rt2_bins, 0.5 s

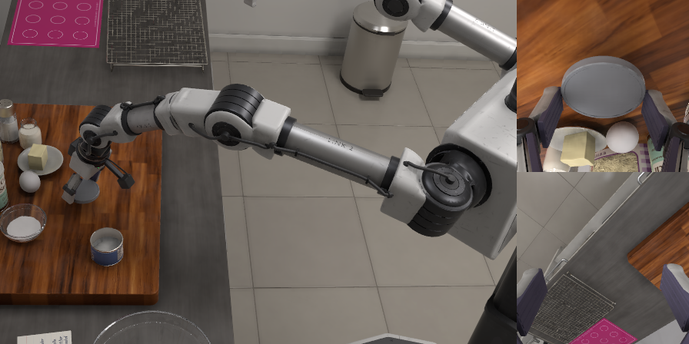R 650 26 444, 0 0 -100, 0 100 0, 96. L 760 472 91, 30 5 -95, -16 99 0, 70. Camera -208 1232 1317, 41 -60 -69, -77 -63 11

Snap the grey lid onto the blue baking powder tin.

0 127 128 128 128 128 128 0 59 151 154 128 128 128 94
